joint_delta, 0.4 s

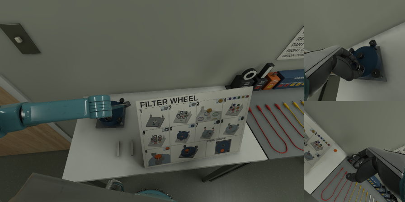R joints 39 57 5 99 71 -98 -11, 467 -438 343, 0 0 -100, 92 39 0, 34, tips 15 22 125, 24 72 125, 6 71 125. L joints 50 51 -77 118 21 -98 112, 418 277 81, 0 0 -100, -70 -71 0, 25, tips 18 -27 124, 23 -68 125, 6 -67 124. Torso joints 372. Base. Head 10 52. Camera 121 13 621, 60 11 -79, 18 -98 0

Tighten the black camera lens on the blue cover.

R501500499499499500500500t500500500i500500500m500500500 L500513496507493528472485t498471490i498514496m500512496 B500500500
